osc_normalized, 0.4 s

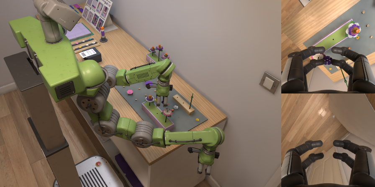R 444 -553 62, 0 0 -100, 72 69 0, 24, tips 19 -20 130, 18 20 130, -18 20 131, -18 -20 131. L 471 -174 188, 0 5 -100, 61 79 4, 13, tips 18 15 131, 18 -15 130, -18 -16 131, -18 16 131. Base. Camera -178 -898 1180, 42 59 -69, 82 -57 0

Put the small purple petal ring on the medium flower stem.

[0.000, 0.000, 0.000, 0.000, 0.000, 0.000, 0.63, 0.000, 0.000, 0.000, 0.000, 0.000, 0.000, 0.000, 0.000, 0.000, 0.000, 0.000, 0.000, -0.039, -0.196, -0.095, 0.000, 0.000, 0.000, 0.79, 0.000, 0.000, 0.000, 0.000, 0.000, 0.000, 0.000, 0.003, -0.007, 0.000, -0.002, -0.006, 0.000, 0.000, 0.000]
